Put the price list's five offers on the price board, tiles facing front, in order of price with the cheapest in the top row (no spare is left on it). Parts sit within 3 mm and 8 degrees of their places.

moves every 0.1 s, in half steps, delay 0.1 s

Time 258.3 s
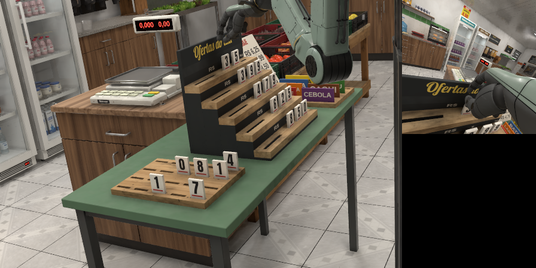C518 R511567680462591518466468588000t525568639i527604650m507541610r487546571e572571575

R455524438502518500500
R458524442500518500500
R460524444500518500500
R460524446502516500500
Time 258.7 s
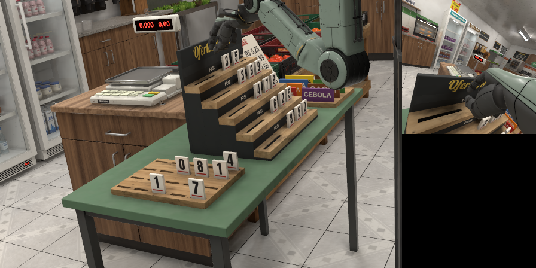C518 R502572667465590525479467592000t525568639i527604650m507541610r487546571e578571565

R462524446502516498500
R464524443500516498500
R464524441500516500500
R466526441500518500500
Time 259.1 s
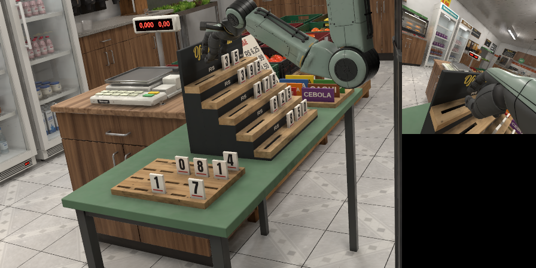C518 R494578654470590530491466593000t525568639i527604650m507541610r487546571e584570564

R466526441500518498500
R466530439500518498500
R463536435500520500500
R461544434500520498500
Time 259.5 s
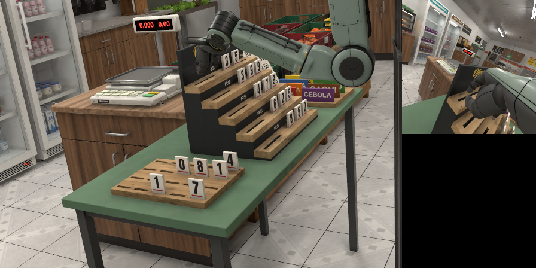C518 R487584641475590536505464593000t525568639i527604650m507541610r487546571e582571569

R461550434498522498500
R459554434498524498500
R459558436498524498500
R460562440498522496500
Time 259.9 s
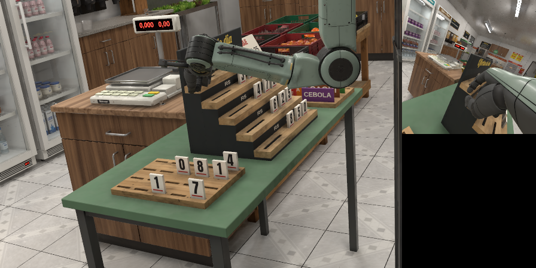C518 R478595626482589541521463590000t525568639i527604650m507541610r487546571e570571571

R462566442496522496500
R466568443496524498500
R468570445496524498500
R468568447496522496500
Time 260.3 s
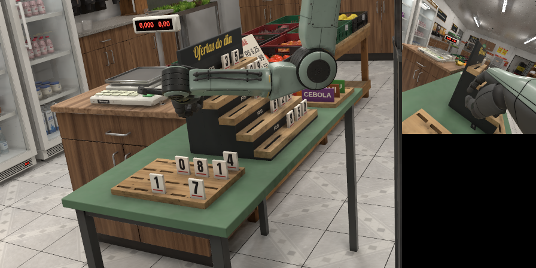C518 R471610613490590543536463585000t525568639i527604650m507541610r487546571e554569569

R469562451498520496500
R471558453498520498500
R477552456496520498500
R482544462496520498500
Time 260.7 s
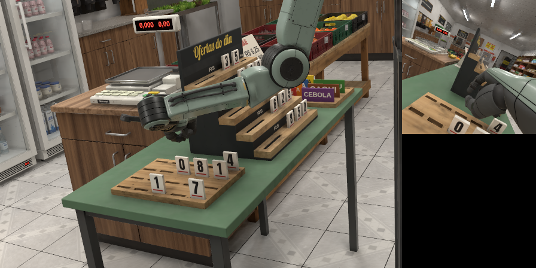C518 R466623603498590544549462579000t525568639i527604650m507541610r487546571e537564565

R487534471496520498500
R490526479496518498500
R493518489498516498500
R495510494498514500500
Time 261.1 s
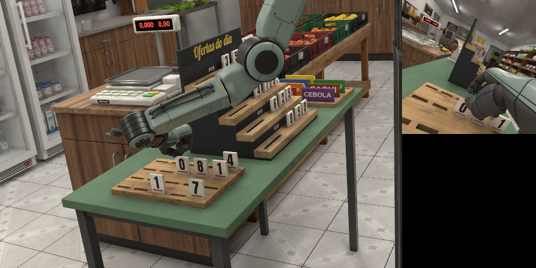C518 R464630598505590544559462571000t525568639i527604650m507541610r487546571e523557562

R500504498498510500500
R502502500498506498500
hold
hold
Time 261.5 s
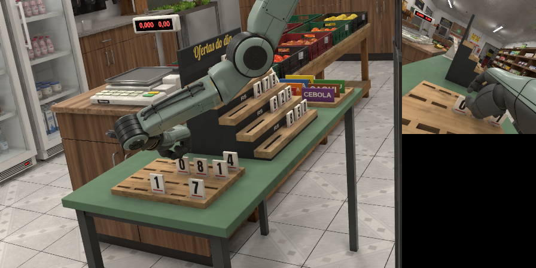C518 R464630597508590542562462568000t525568639i527604650m507541610r487546571e520555562

R500504502
R500508502
R502512500500500502500
R502516500
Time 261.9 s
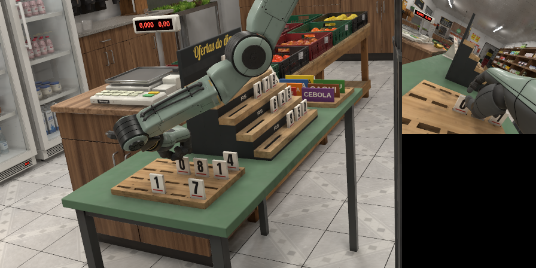C518 R464632598508590542563463568000t525568639i527604650m507541610r487546571e519555562

R504518504
R505516506
R503512506
R503506506
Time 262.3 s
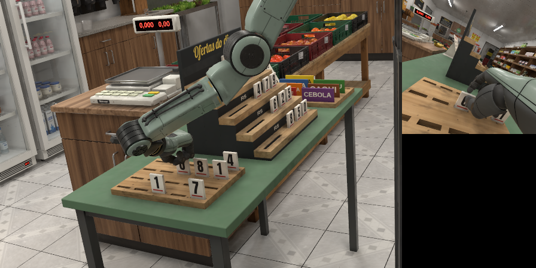C518 R465635599507590542563463568000t525568639i527604650m507541610r487546571e518554562

hold
hold
hold
Ri500495500
Ri501496500
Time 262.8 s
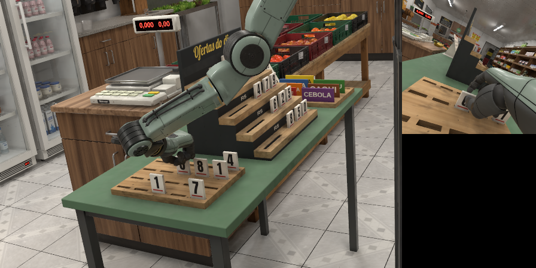C518 R465636599507590542563463568000t525568639i527604650m507541610r487546571e518554563

Ri501496500
Ri501497501
hold
Ri500497500
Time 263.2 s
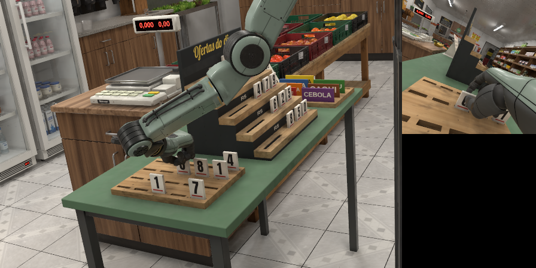C518 R465636599507590542563463568000t525568639i528598651m507541610r487546571e518554563

Ri500495500
hold
Ri500497500
Ri499496500
hold
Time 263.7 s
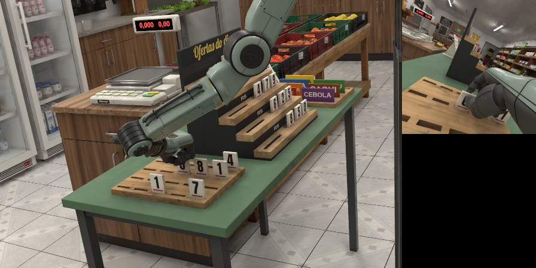C518 R465636599507590542563463568000t525568639i528593651m507541610r487546571e518554563

Ri500497500
Ri500496500
Rt497501500
Rt497503499
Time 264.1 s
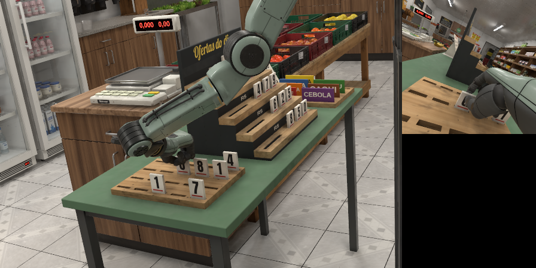C518 R465636599507590542563463568000t525568640i528589651m507541610r487546571e518554563

Rt497504499i500496500
Rt496504499
Rt496503499
R500500500t496502499
R502494500t495501499
R502490500
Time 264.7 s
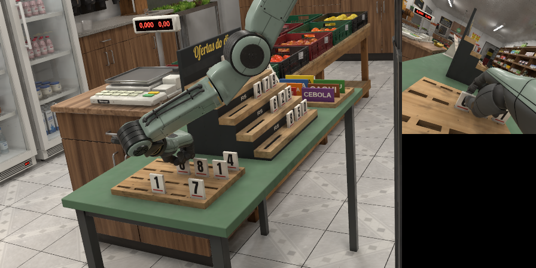C518 R465635599507590542563463568000t524567641i528589651m507542610r487546571e519555563

R502488500
R500486500500498500500
R500486500502496500500
R500488502502494500500
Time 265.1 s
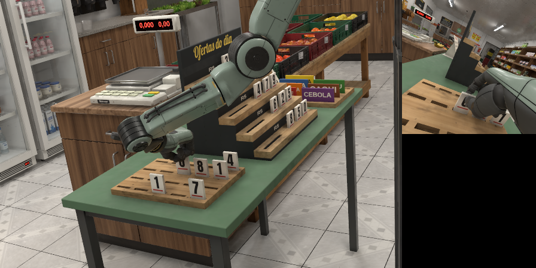C518 R465632599507590543562463569000t524567641i528588651m507542610r487546571e522557563

R502488504500492500500
R507484507500488500500
R511476513500484500500
R518468520500482500500
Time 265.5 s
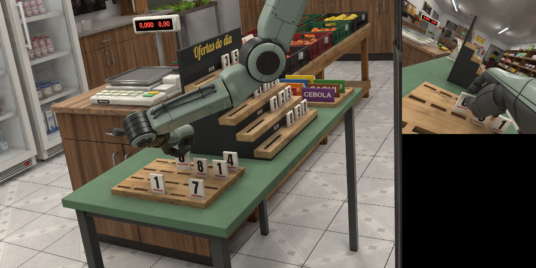C518 R466628600503590543555463575000t524567641i528588651m507542610r487546571e531561564

R523462530500480500500
R528458537500480500500
R532452541500482500500
R535448543500482500500
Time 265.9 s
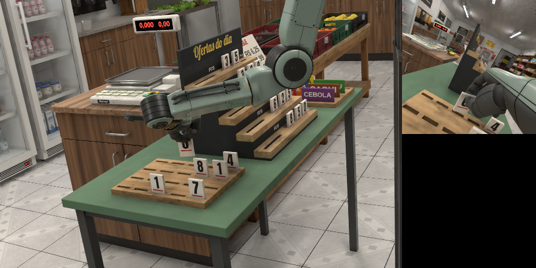C518 R472619608497591541544464583000t524567641i528588651m507542610r487546571e548568568

R535444547500482500500
R535442547500484500500
R535444547502486500500
R535446547502486500500
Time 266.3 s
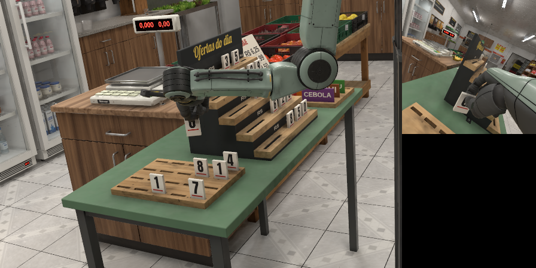C518 R479606618492592539533465588000t524567641i528588651m507542610r487546571e562570571

R535444545500486500500
R535444545500486500500
R535446547502486498500
R537448548502486498500
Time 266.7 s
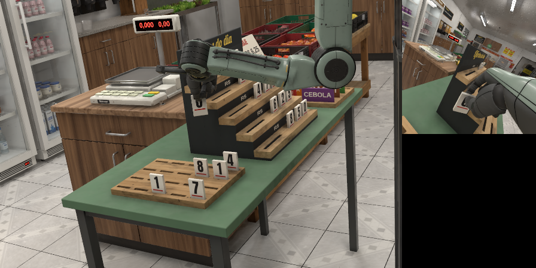C518 R486594628488592537523466591000t524567641i528588651m507542610r487546571e573571571

R537448548502488500500
R537450548502488500500
R536456553500486500500
R536458559500484500500
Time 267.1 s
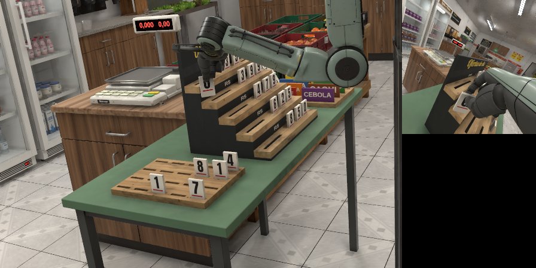C518 R494583639485593535513467594000t524567641i528588651m507542610r487546571e581571569

R537462563502484500500
R535466565502484500500
R535472563502484500500
R535476563502484502500
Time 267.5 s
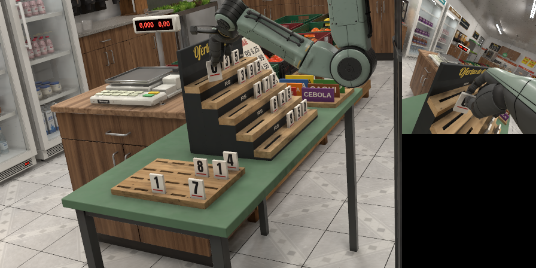C518 R502576653481593532500467594000t524567641i528588651m507542610r487546571e583570566

R535482563502484502500
R533484563502484502500
R533486565502484502500
R533486567502484500500
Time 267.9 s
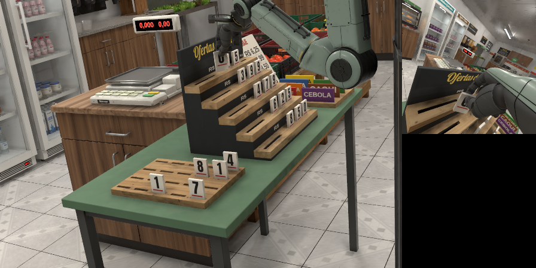C518 R509572667476592530488467594000t524567641i528588651m507542610r487546571e579571564

R535490569502484500500
R535490569502482502500
R539492570502482502500
R539492570502482502500
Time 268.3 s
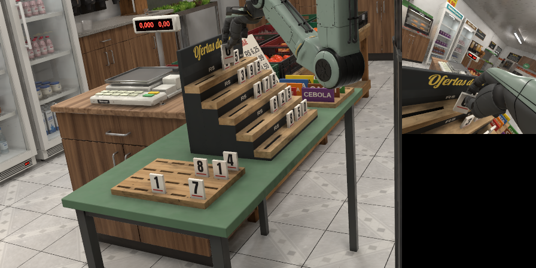C518 R517570682471592527475466591000t524567641i528588651m507542610r487546571e573571571

R541492570500482502500
R543492570500482500500
R541492570502480500500
R541492568502480502500
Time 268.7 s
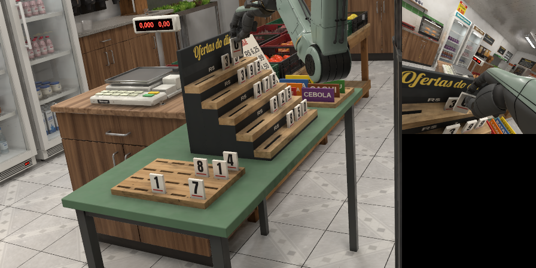C518 R525568697467592522462465586000t524567641i528588651m507542610r487546571e571570587

R541492568500480502500
R539492568500480502500
R535492565500478502500
R530494559500478500500
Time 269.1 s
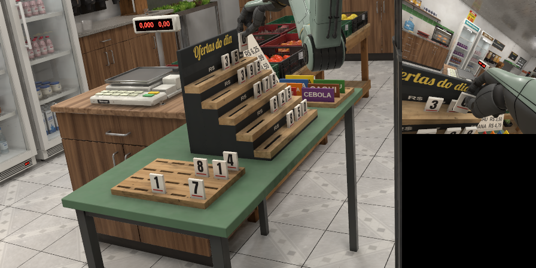C518 R533566712462591516449464578000t524567641i528588651m507542610r487546571e574565605

R522502554500480500500
R511510549500482502500
R502520542502484502500
R495528535502486500500
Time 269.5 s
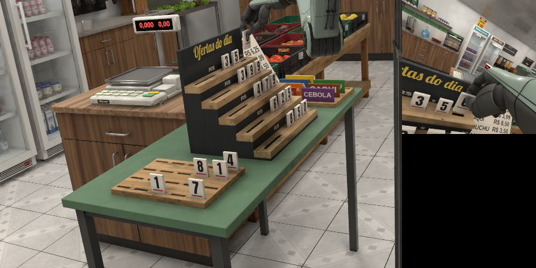C518 R536569723459591511438464570000t524567641i528588651m507542610r487546571e576560618

R489532525500488500500
R486530518500490500500
R487526511500494500500
R489520507502496500500
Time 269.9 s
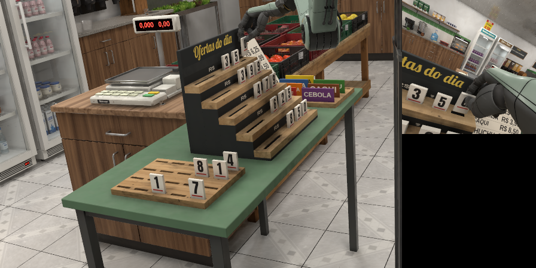C518 R533575727458591507433464565000t524567641i528588651m507542610r487546571e576557623

R492514503
R496510502500498500500
R498506500
hold
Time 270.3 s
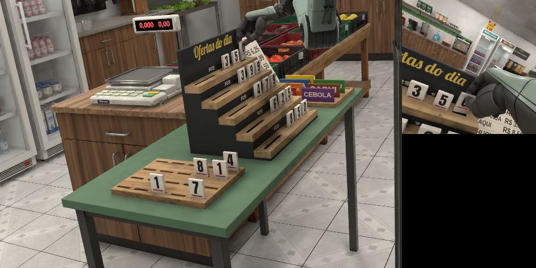C518 R532578728458591506431464563000t524567641i528588651m507542610r487546571e576556624

hold
hold
R500498500500504498500
R498500502500506498500
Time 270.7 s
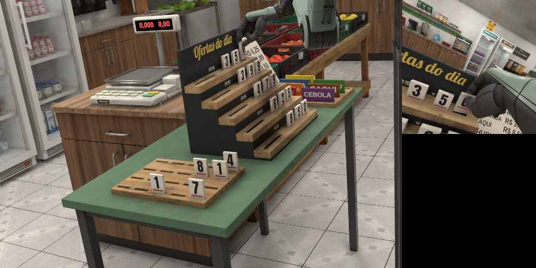C518 R532578728459591507432464564000t524567641i528588651m507542610r487546571e576557624

R496500500498508498500
R496500500498510496500
R498500500498510496500
R498500500500506496500
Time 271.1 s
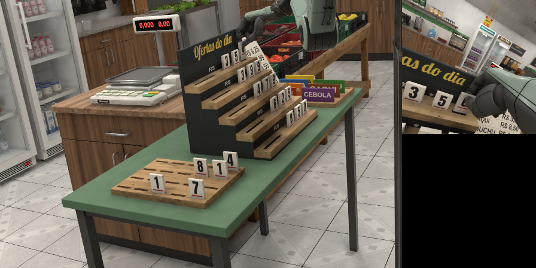C518 R532578728461592508436467569000t524567641i528588651m507542610r487546571e575558622

R500498500500504498500
hold
R500500500500500500500
hold
hold
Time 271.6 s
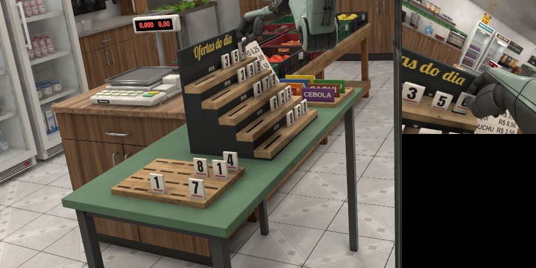C518 R532578728462592509437468570000t524567641i528588651m507542610r487546571e574558621

R500502498
R502504498498498500500
hold
R500502500
R500502500
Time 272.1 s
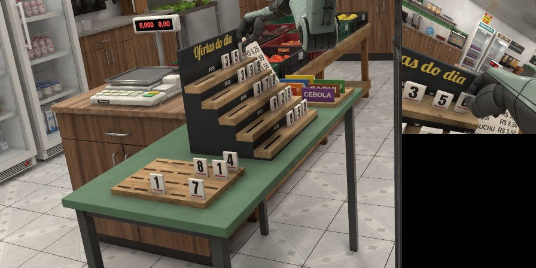C518 R532579728462592508436468570000t524567641i528588651m507542610r487546571e574558622

R500504500
R500504500
R500506498
hold
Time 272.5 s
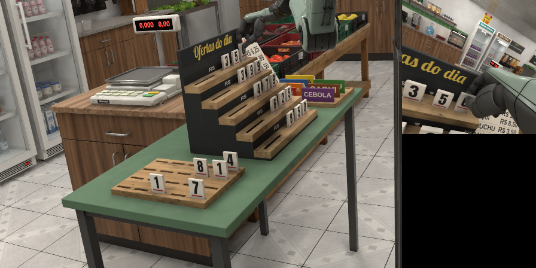C518 R532580728462592508436468570000t524567641i528588651m507542610r487546571e574558621

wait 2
R500500500
R500502500
R500504500
R500506500
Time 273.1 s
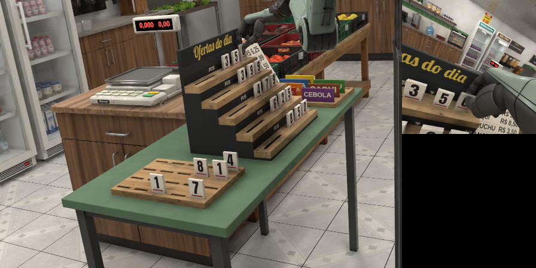C518 R532580728462592508436468570000t524567641i528588651m507542610r487546571e574558621

R502508500
R502508500
hold
R500502498
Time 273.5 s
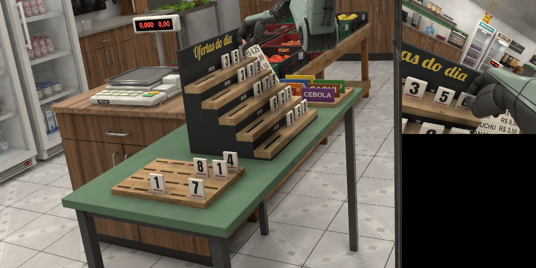C518 R532582728462592507436468570000t524567641i528588651m507542610r487546571e574558621

hold
hold
hold
Rt494490504i500504500
hold
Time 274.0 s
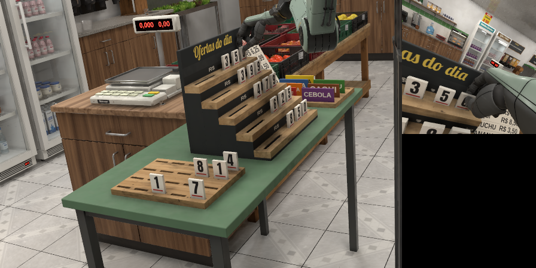C518 R532582728462592508436468570000t524567641i528588651m507542610r487546571e574558621

Rt494490504
Rt494490504
Ri500502499
hold
Rt495494501i499501499
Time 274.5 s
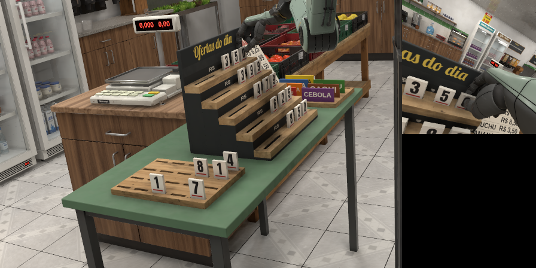C518 R532582728462592508436468570000t523559645i528593651m507540610r487546571e574558621

Ri499499499
hold
hold
hold
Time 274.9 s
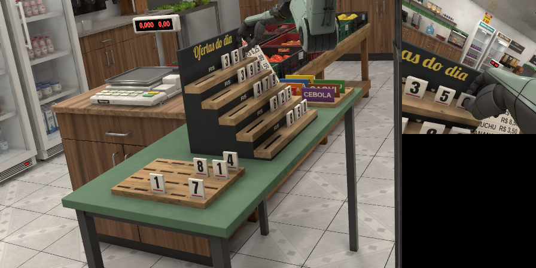C518 R532582728462592508436468570000t523560644i527592650m507540610r487546571e574558621

R500498500
R500494500
R500490500
R500488500
R500488500
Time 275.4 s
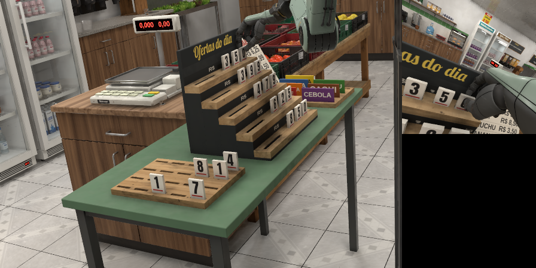C518 R532581728462592508436468570000t523560644i527592650m507540610r487546571e574558621

R500490500
R500488500
R500488500
R500488500
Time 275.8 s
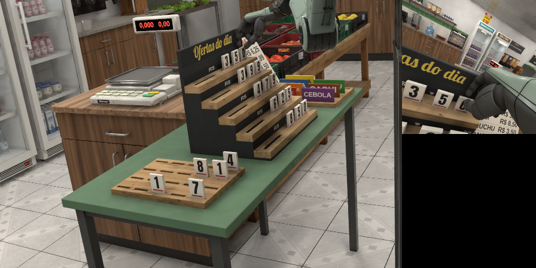C518 R532578728462592508436468570000t523560644i527592650m507540610r487546571e575558622

R500488498
R500488498
R502490498
R504490498
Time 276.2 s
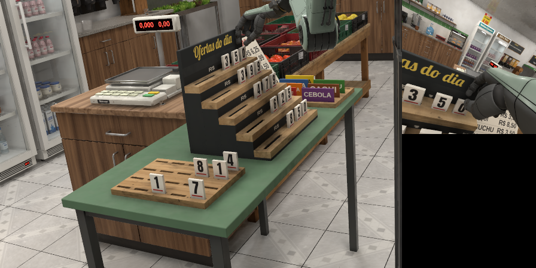C518 R532576728462592508436468570000t523560644i527592650m507540610r487546571e575557622

R506490497
R506490497
R506490495
R505492493
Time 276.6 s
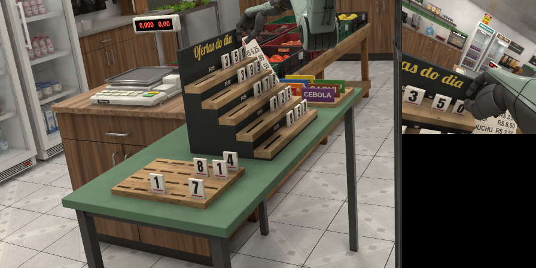C518 R533574727462592508436468570000t523560644i527592650m507540610r487546571e575557622

R507494493
R508494495
R508494497
hold
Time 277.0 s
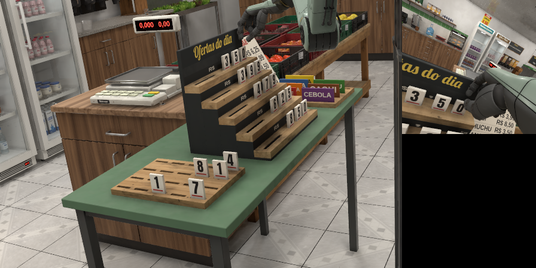C518 R535572726462592508436468570000t523560644i527592650m507540610r487546571e576558622

hold
hold
R504500498500502500500
R508500497500506500500
R514502499500508498500
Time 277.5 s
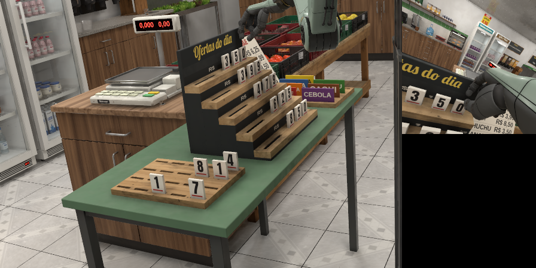C518 R536572726462592508437468571000t523560644i527592650m507540610r487546571e576558621

R518504500500510498500
R524508504500514498500
R529512507500518496500
R533514513499520494500
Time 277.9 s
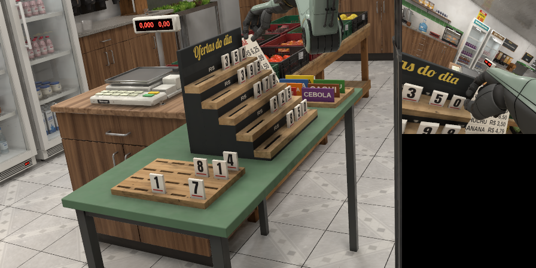C518 R541573726465593511443469576000t523560644i527592650m507540610r487546571e576560618

R538518516497522492500
R542522518497526492500
R546524519497528492500
R548526521497530490500
